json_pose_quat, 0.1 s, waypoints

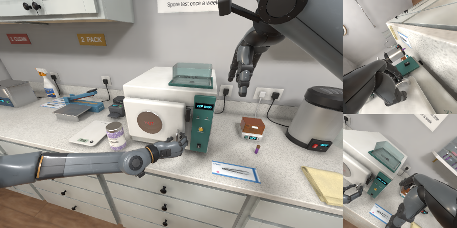R 522 -64 1323, 0 0 -100, 100 0 0, 96, tips 17 -13 122, 29 106 124, 6 107 125, -18 107 121. L 594 114 1034, 99 0 -14, -1 100 -1, 26, tips 17 -25 123, 25 -68 124, 6 -68 124, -14 -67 121. Camera 138 22 1434, 84 21 -50, 24 -97 0
{"right": {"position": [0.522, -0.064, 1.323], "rotation": [0.000, -0.707, -0.707, 0.000], "gripper": 0.096, "thumb": [0.017, -0.013, 0.122], "index": [0.029, 0.106, 0.124], "middle": [0.006, 0.107, 0.125], "ring": [-0.018, 0.107, 0.121]}, "left": {"position": [0.594, 0.114, 1.034], "rotation": [0.655, -0.007, 0.756, -0.003], "gripper": 0.026, "thumb": [0.017, -0.025, 0.123], "index": [0.025, -0.068, 0.124], "middle": [0.006, -0.068, 0.124], "ring": [-0.014, -0.067, 0.121]}}

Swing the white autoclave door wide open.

{"left": {"position": [0.596, 0.115, 1.033], "rotation": [0.655, -0.001, 0.756, -0.007], "gripper": 0.017, "thumb": [0.017, -0.030, 0.123], "index": [0.025, -0.063, 0.124], "middle": [0.006, -0.063, 0.124], "ring": [-0.013, -0.059, 0.121]}}
